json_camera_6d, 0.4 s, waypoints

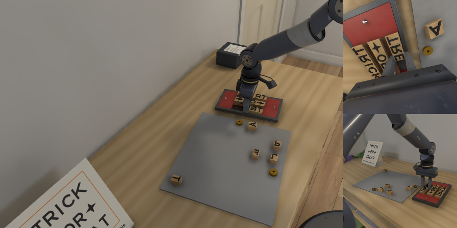R 296 -28 1142, 7 77 63, -41 60 -68, 29. Camera 1553, -7 -77 -63
{"arm": {"position": [0.296, -0.028, 1.142], "rotation": [0.908, 0.210, -0.362, -0.412, 0.602, -0.684], "gripper": 0.029}}

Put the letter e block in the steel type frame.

{"arm": {"position": [0.296, -0.028, 1.143], "rotation": [0.908, 0.207, -0.365, -0.412, 0.601, -0.685], "gripper": 0.020}}
